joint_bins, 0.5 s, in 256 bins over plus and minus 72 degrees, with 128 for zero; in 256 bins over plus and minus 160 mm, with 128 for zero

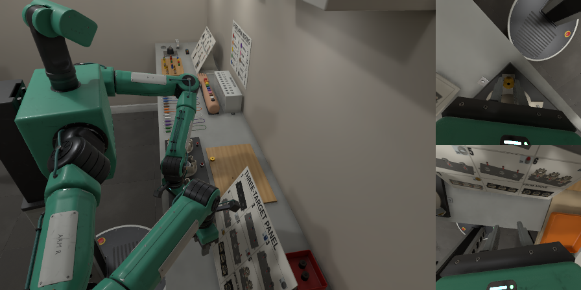R joints 117 98 -120 138 -95 90 -148, 337 -424 197, 0 0 -100, 15 -99 0, 38. L joints 83 -5 -117 108 74 -68 -37, 328 -110 19, 1 1 -100, -44 90 0, 22. Torso joints 688. Base. Camera 215 -825 900, 29 73 -62, 94 -34 3

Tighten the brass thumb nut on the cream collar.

128 128 128 128 128 128 128 89 136 123 121 128 133 138 31 0 129 128 128 128
